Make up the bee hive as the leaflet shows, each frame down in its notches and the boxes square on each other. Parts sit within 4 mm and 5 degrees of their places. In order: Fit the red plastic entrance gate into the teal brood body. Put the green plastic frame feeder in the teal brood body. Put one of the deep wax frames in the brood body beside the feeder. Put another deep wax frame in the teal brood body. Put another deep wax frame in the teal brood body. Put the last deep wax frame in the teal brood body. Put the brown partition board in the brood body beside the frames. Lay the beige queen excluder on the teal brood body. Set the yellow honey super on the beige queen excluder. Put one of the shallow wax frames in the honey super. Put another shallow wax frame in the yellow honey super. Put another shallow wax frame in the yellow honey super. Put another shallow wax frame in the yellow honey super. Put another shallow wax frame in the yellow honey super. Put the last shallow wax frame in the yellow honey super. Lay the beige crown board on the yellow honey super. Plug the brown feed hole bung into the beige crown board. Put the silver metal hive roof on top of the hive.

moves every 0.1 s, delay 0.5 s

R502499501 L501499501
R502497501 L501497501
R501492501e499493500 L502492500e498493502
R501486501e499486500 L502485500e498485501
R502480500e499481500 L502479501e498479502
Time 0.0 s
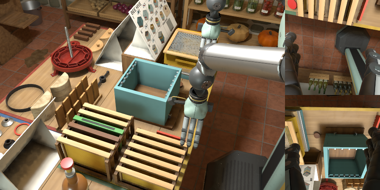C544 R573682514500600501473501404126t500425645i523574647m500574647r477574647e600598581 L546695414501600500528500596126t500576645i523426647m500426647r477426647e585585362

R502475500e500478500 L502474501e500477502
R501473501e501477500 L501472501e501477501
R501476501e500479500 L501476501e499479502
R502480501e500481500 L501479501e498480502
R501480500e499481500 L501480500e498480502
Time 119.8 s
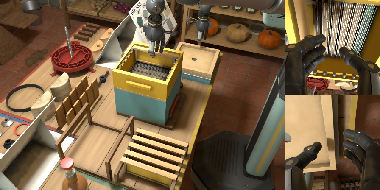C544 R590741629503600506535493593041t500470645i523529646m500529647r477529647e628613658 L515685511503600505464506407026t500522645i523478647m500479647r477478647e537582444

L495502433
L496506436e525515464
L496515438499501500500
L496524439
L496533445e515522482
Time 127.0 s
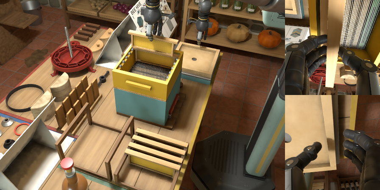C544 R591741629503600506536493593041t500470645i523529646m500529647r477529647e628613658 L513674530502600505463506407016t500518644i523484647m500484647r477484646e535578460

L502517499t500495498i500503499m500503499r500502499
L502515498t500501500i500499500m500499500r500499500
L501509498
Li500499500m500499500r500499500
Lt500500499i500498500m500498500r500498500
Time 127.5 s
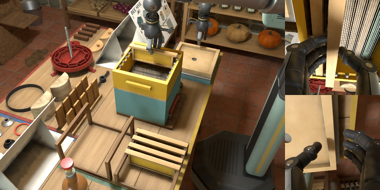C544 R590741629504600506535493593041t500470645i523529646m500529647r477529647e628613658 L513692530504600504463505407016t500518644i523484647m500484647r477484646e534587463

Lt500502499i500496500m500496500r500496500
Li500496500m500495500r500496500
Li500495501r500495501
L501498500i500495501m500495501r500495501
L502489500t500499500i500495501m500495501r500495501
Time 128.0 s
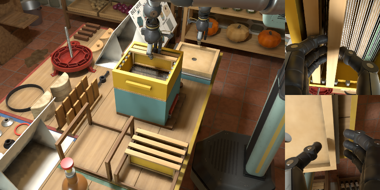C544 R591741629503600506535493593041t500470645i523529646m500529647r477529647e628613658 L513696529503600504463505407020t500521645i523483646m500483647r477483646e533590463

L502480497
L501478485
L501483470t500501501i500501500m500501500r500501500
L499490453m500501500r500501500e505491461
L498496440e509492451
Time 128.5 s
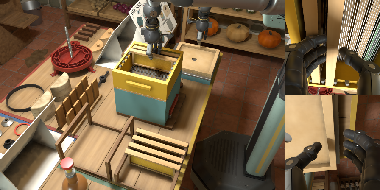C544 R590741629504600506535493593041t500470645i523529646m500529647r477529647e628613658 L513694529503600504463505407026t500522644i523479647m500479647r477479646e533589463

L499499434
L500500434500500500500
L499499436
L499500435e522500454
L499499434500500500500e525500456
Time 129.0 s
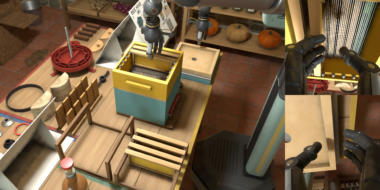C544 R591741629503600506535493593041t500470645i523529646m500529647r477529647e628613658 L513687507503600505463505407027t500523645i523478647m500478647r477478646e536583444

L499501436e526503460
L499507437e525506466
L499515439e525514468
L499526443e520520476
L500536449e514522484
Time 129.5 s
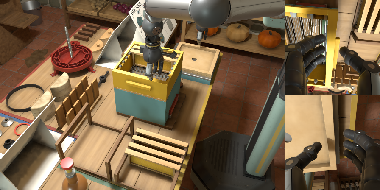C544 R590741629503600506536493593041t500470645i523529646m500529647r477529647e628613658 L512687474503600505463506407027t500523645i523478647m500478647r477478646e549584416

Re500501500 L500543452e511523489
L500546456500500501500e505521494
L499546457e502517499
L500547457e499521502
L500546463
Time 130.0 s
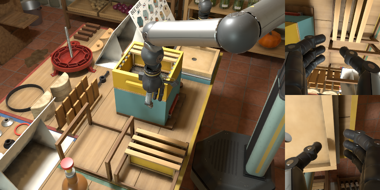C544 R591741629503600506536493593041t500470645i523529646m500529647r477529647e628613658 L511701439503600505463506407027t500523645i523478647m500478647r477478646e562592400

L501545468
L500536480
L501526492
L501512499
hold
